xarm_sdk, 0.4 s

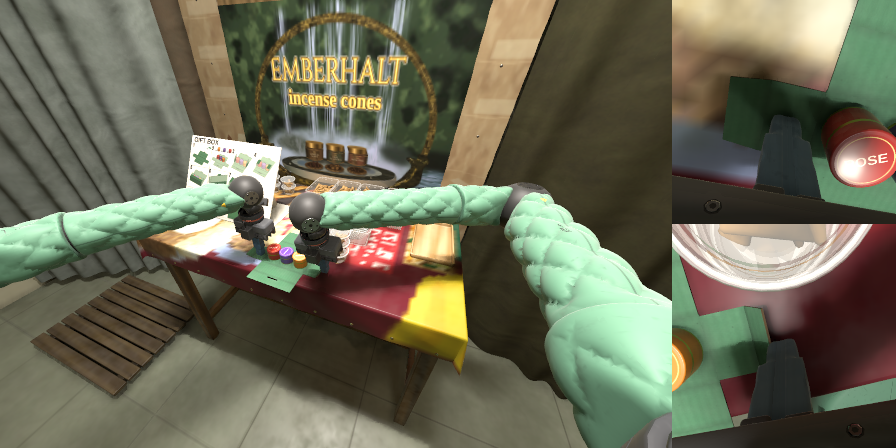R 612 -100 36, 13 -17 -98, -59 -81 6, 0. L 754 81 14, 0 0 -100, -59 -81 0, 0. Camera 148 -20 512, 80 -19 -57, -23 -97 0
right.set_servo_cartesian([612.5, -99.9, 36.0, 176.5, -11.9, -35.4])
right.set_gripper_position(0)
left.set_servo_cartesian([754.5, 81.3, 14.0, -179.9, -0.2, -36.0])
left.set_gripper_position(0)

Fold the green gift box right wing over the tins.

right.set_servo_cartesian([619.7, -90.7, 29.4, 180.0, -12.1, -36.1])
right.set_gripper_position(1)
left.set_servo_cartesian([753.5, 81.1, 11.3, -180.1, -0.1, -36.0])
